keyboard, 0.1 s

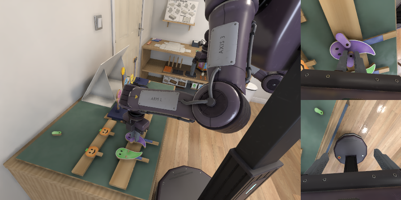R 337 344 826, 0 100 0, 94 0 33, 110. L -11 543 472, 1 100 0, 81 -1 -59, 15. Base. Camera 1383, 6 57 82, 99 -11 0

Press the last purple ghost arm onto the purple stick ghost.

L> d1 f1 s1 x15
